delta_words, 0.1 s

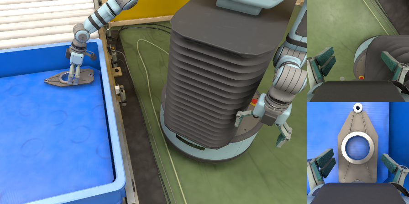R -381 696 827, -37 93 -9, -21 1 98, 120. L 343 589 416, 0 100 0, -86 0 51, 120. Camera 1011, 1 73 68, 100 -1 0

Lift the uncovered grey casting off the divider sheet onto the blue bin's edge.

R down 12 tipaway 0 L right 0
